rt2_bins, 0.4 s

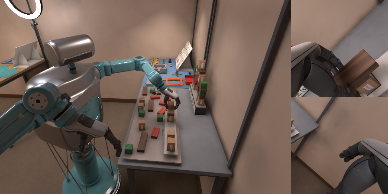R 453 -371 332, 0 0 -100, 98 20 0, 96, tips 15 -12 123, 21 106 124, 4 106 125. L 597 221 124, 0 1 -100, -99 -15 -1, 35, tips 15 -22 124, 21 -72 125, 4 -72 126. Base. Camera 698 -674 729, -25 82 -51, 96 28 -3

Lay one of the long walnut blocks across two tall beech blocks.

0 128 128 128 128 128 128 0 128 128 128 128 128 128 128 128 128 128 128 120 129 129 127 201 128 128 128 128 128 128 128 128 128 128 128 128
